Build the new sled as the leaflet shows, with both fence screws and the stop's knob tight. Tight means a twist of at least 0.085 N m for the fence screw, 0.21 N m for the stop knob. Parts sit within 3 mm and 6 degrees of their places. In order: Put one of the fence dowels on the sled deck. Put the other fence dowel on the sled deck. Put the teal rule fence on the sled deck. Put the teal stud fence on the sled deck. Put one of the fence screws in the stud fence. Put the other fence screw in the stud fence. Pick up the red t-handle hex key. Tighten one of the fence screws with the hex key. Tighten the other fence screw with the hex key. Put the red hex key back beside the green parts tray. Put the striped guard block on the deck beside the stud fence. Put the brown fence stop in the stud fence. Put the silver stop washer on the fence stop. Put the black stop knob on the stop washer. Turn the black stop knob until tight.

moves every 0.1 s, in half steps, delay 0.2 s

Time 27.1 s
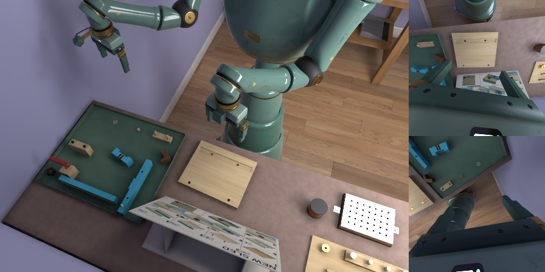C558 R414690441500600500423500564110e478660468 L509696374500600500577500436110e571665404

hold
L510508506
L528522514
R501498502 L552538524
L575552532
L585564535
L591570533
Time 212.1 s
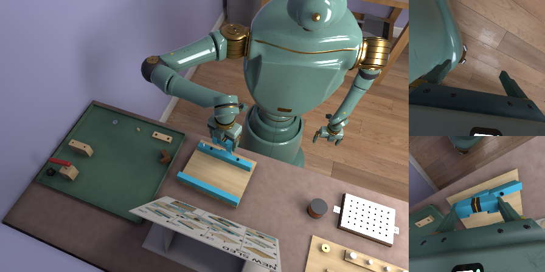C558 R511740388500600500584500446083e452687428 L657869461500600500599500483110e674747485

hold
hold
hold
R498500501499500503500
R496502502
R495504503
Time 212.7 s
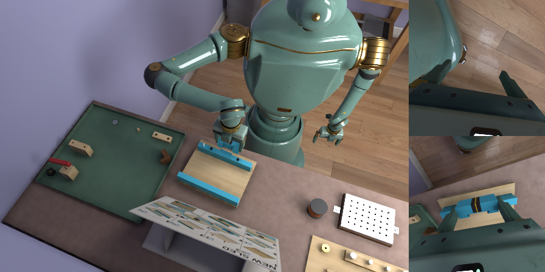C558 R515744388501600500590499456083e453690426 L657869462500600500599500483110e674747485

R495504503500502500500
R496504502
R496504500
R496504500
R498504501
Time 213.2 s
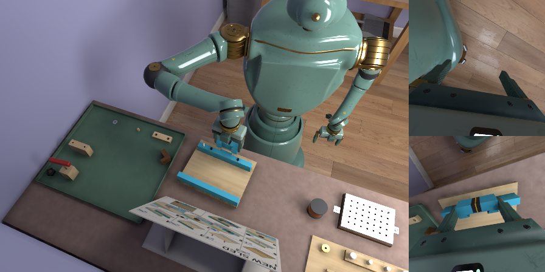C558 R514746388500600500590500456083e452691427 L657869462500600500599500483110e674747485

R500506500
R500506500
R501506502
R501504502
R500502500
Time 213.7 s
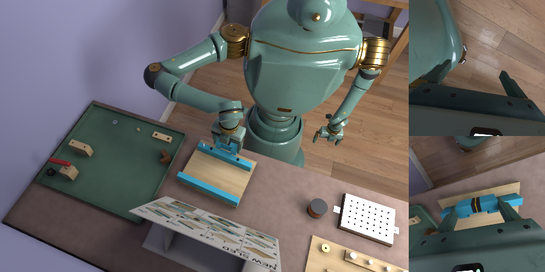C558 R513747388500600500590500456083e452692427 L657869461500600500599500483110e674747485

R499502498
R499502498
hold
R500502500
R500504500
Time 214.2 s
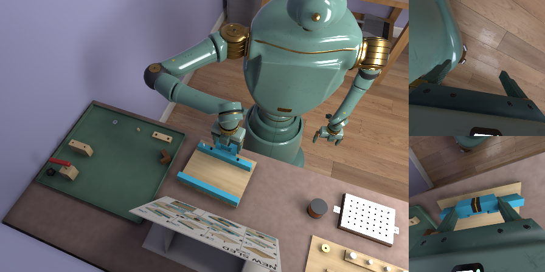C558 R513748388500600500590500456083e452692427 L657869462500600500599500483110e674747485

R500506500
R500508500
R501510502
R501510502
R500510500
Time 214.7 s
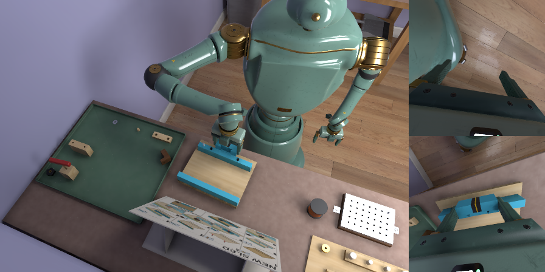C558 R513750388500600500590500456083e452693427 L657869462500600500599500483110e674747485

R500510500
R500510500
R498510501
R498510501
R501510502
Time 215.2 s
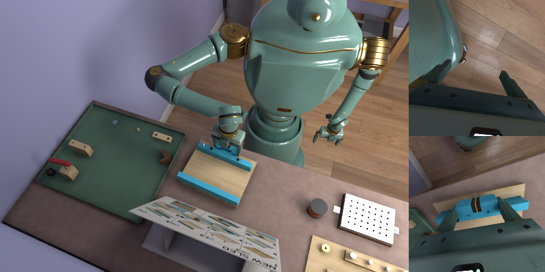C558 R513753388500600500590500456083e453695427 L657869461500600500599500483110e674747485

R501512502
R500512500
R500508500
hold
hold
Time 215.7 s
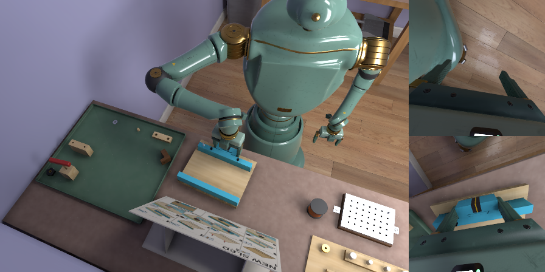C558 R513756388500600500590500456083e453697427 L657869461500600500599500483110e674747485

R500500500
R500500500500500500500
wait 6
R500500500500500500514
R500500500500500500513
hold
hold
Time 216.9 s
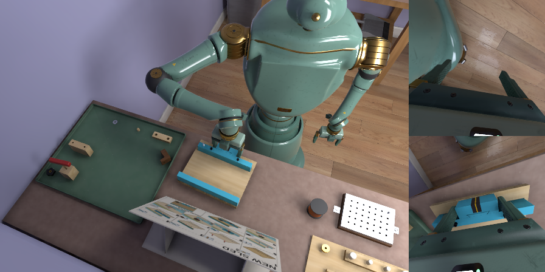C558 R513757388499600500590501456097e453697427 L657869462500600500599500483110e674747485

R501496502
R499488503
R499478503499500498500
R501468502
R496458497502496499500
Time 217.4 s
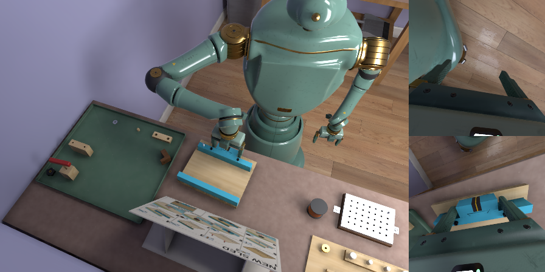C558 R513754388500600500590500456096e452695427 L657869461500600500599500483110e674747485

R475444491510484497500
R448438488519468494460
R423450480527454492500
R408466473533446493500
R399478469538442498500
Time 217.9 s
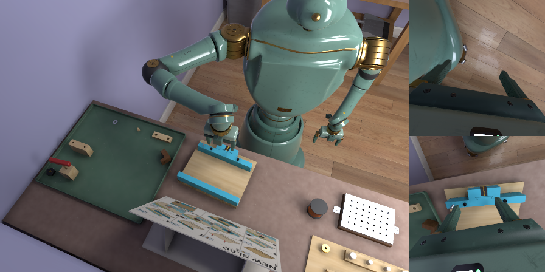C558 R503740386503599513597500477056e451689430 L657869462500600500599500483110e674747485

R394488469538440502500e523476462
R391500468538440507500e531466456
R391512468535442510500e537472450
R396528468531446515500e538490452
R409540470525452516500e533512459
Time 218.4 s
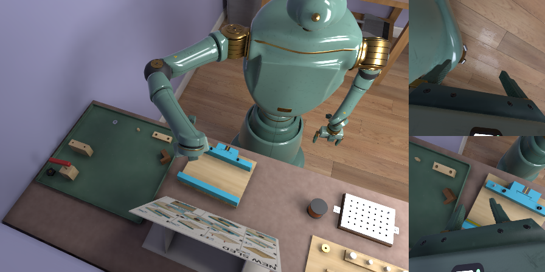C558 R477738378489590542596499527056e455684423 L657868462500600500599500483110e674747485

R438542482516466512500e521520472
R467540493508482507500
R486524499503492505500
hold
hold
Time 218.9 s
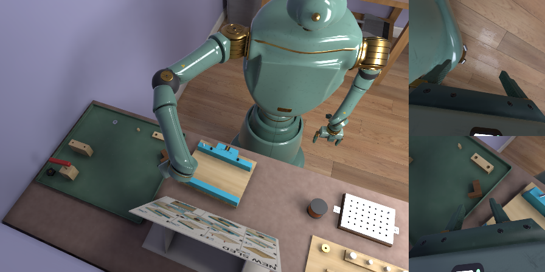C558 R459748373467580551583499555056e462687414 L657869462500600500599500483110e674747485

hold
R493514508
R488528516498502501500
R485532518
R486528517
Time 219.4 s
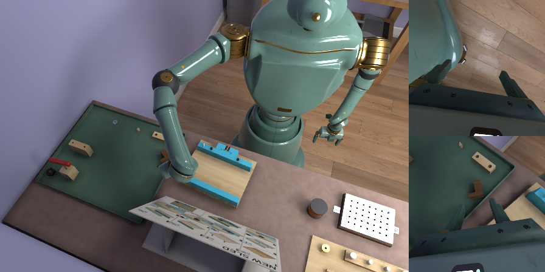C558 R458750375466580550583500555056e461688415 L657869461500600500599500483110e674747485

R488524516
R488522516
R489520513
R491518509
R497512506
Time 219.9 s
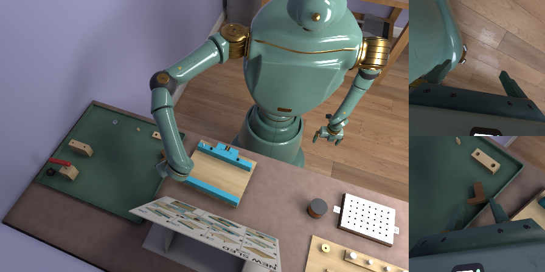C558 R454758379467580550584501555056e458693419 L657869462500600500599500483110e674747485

hold
hold
hold
R497502504500500500460
R497502504500500500460
R496502502500500500460
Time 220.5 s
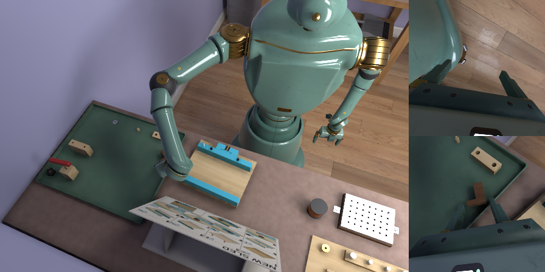C558 R454759380467580550584500555044e457694420 L657869462500600500599500483110e674747485

R500502500500500500490
R500502500500500500490
R500502500500500500490
hold
hold
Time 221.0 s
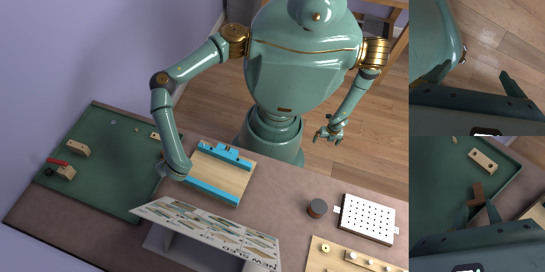C558 R454759380467580551584500555039e457694420 L657869462500600500599500483110e674747485

hold
hold
R501492502
R502478504497502499500
R507454505494510497500
R517440507489524492500
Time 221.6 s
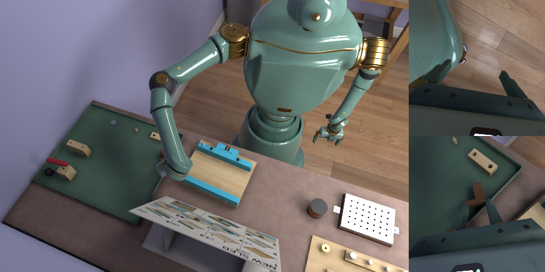C558 R454758380467580550584500555039e457694420 L657869461500600500599500483110e674747485

R531448506475544488500
R541464505465562485500
R546476505461570487500
R545484503459572493500
R543488499457572501500
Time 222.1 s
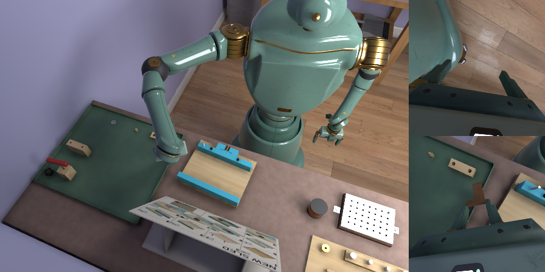C558 R461746381492592538598501519039e452686428 L657869462500600500599500483110e674747485

R538488500457570505500
R534490500457570510500
R531492499460570515500
R530492502464570522500
R530492504469570526500e501484497
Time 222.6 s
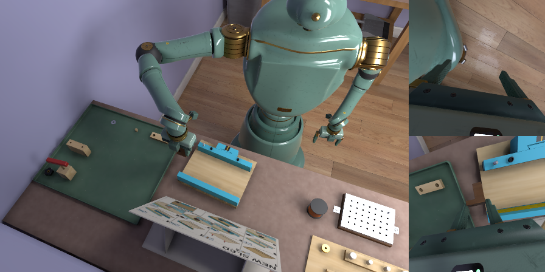C558 R473743381497600496585501447039e444686448 L657868462500600500599500483110e674747485

R529490507472570531500
R528490510475570534500
R527492512482570537500
R525490516487570539500
R524490519493570542500
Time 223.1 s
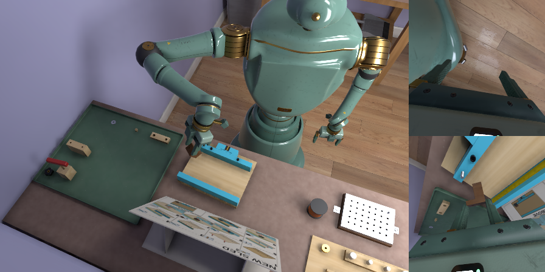C558 R480741383464592484539500408039e446682442 L657869462500600500599500483110e674747485

R526490522499572544500
R526490522504570541500
R528490521507564537500
R523492517508548527500
R516492509507532517500
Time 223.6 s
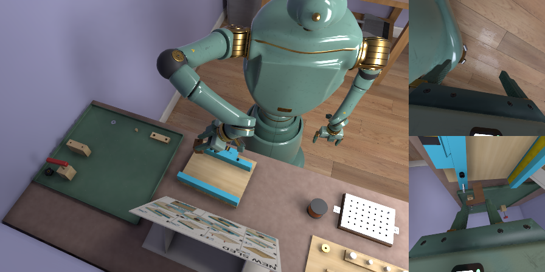C558 R487739388430570518475500403039e469664412 L657869461500600500599500483110e674747485

R507496505504516507500
hold
R501500502500502500500
hold
hold
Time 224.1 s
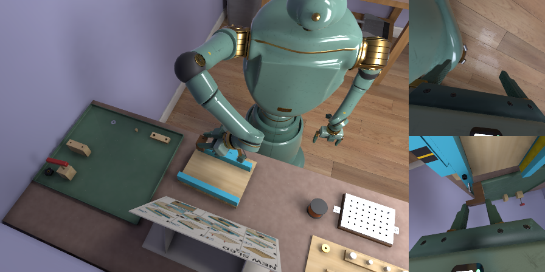C558 R490738390429560535456500410039e484659404 L657869461500600500599500483110e674747485

R499502498501498502500
R500506496
R501508497
R500510500
R500508500
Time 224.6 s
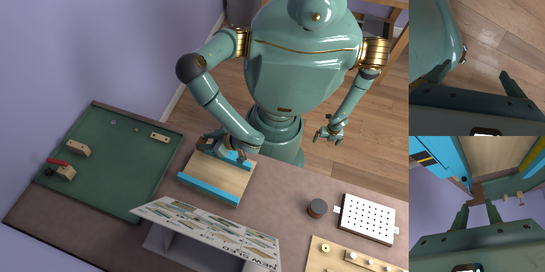C558 R490739389428559536456500410039e485660403 L657869462500600500599500483110e674747485

R500508500
R501508502
R501510502
R501510502
R501508502
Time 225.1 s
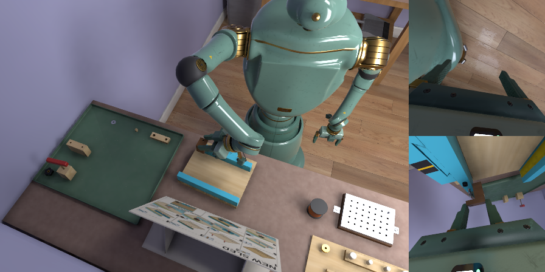C558 R490742389428560535456500410039e485662402 L657869461500600500599500483110e674747485

R501506502
R500504500
R500504500
R499504503
R499504503
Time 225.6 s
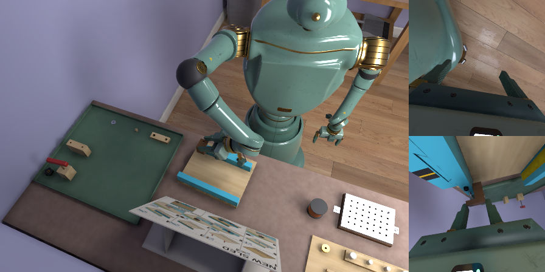C558 R490744389428560535456500410039e485663401 L657869461500600500599500483110e674747485

R500504500
R500506500
R500508500
R501510502
R501510502
